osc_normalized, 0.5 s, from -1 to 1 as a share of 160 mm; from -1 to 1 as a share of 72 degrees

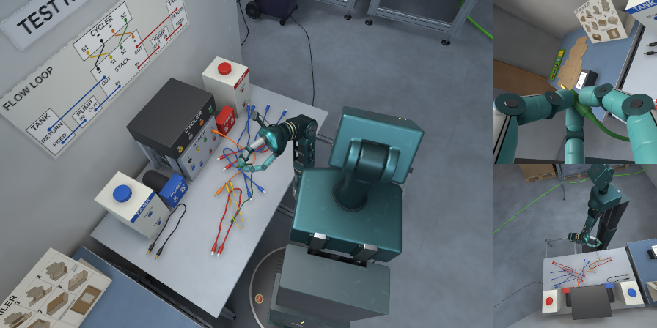R 176 272 1278, -74 62 -26, 19 -17 -97, 7, tips 0 -10 149, 12 7 151, -10 6 151. Base. Camera -247 103 2055, 47 18 -86, 25 -97 -6

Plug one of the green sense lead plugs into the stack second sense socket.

[-0.205, 0.268, 0.069, 0.043, 0.045, 0.001, 0.86, 0.000, -0.007, 0.007, 0.000, 0.006, 0.000, 0.006, 0.000, 0.000, 0.000, 0.000, 0.000]
